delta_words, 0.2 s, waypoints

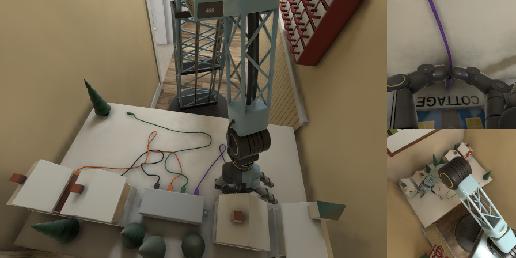R 169 657 162, 9 97 -22, 99 -11 -7, 0, tips 0 -15 158, 30 121 160, 0 8 161, -30 121 160. Base. Camera 676, 2 84 54, 100 -2 0

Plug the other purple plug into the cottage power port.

R right 0 tipaway 0 close 1t500503498i500495503m500494496r500493505
